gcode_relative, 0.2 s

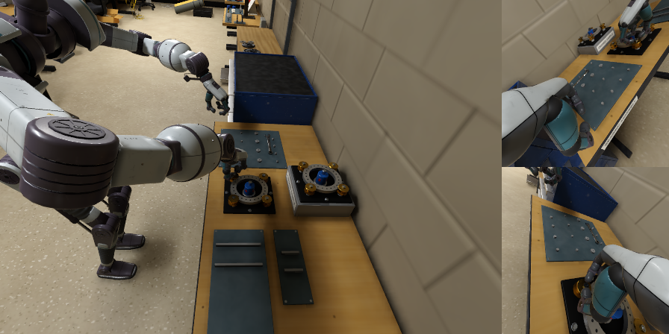R 688 -104 851, 1 -2 -100, 64 77 -1, 5, tips 24 39 133, 27 77 135, 8 54 92. L 604 293 904, 0 0 -100, -91 42 0, 9, tips 24 -37 133, 27 -79 135, 8 -54 93. Base. Camera 655 -836 1554, 10 74 -66, 99 -6 8

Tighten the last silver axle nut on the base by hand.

T1 G91 G1 X0.2 Y0.3 Z0.0 A0.2 B0.1 C8.3 S5.1
T2 G91 G1 X0.0 Y0.0 Z0.0 A0.0 B0.0 C0.0 S8.9
